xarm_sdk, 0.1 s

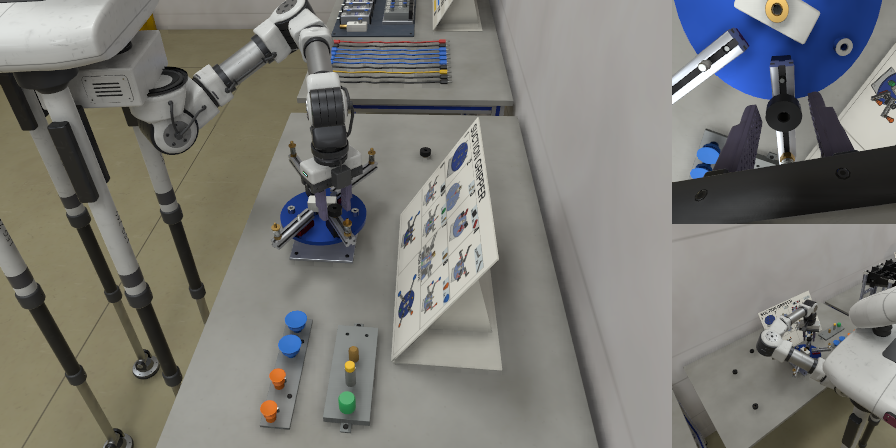R 604 -191 145, 1 -1 -100, 84 55 0, 43. Base. Camera 661 -1060 820, -5 77 -63, 100 2 -5
arm.set_servo_cartesian([604.4, -191.1, 145.0, 179.8, 0.5, 123.4])
arm.set_gripper_position(334)
base.move(0.0, 0.0, 0.0)

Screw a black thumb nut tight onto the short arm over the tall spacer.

arm.set_servo_cartesian([604.5, -191.1, 145.0, 179.8, 0.5, 123.3])
arm.set_gripper_position(287)
base.move(0.1, 0.1, 0.0)
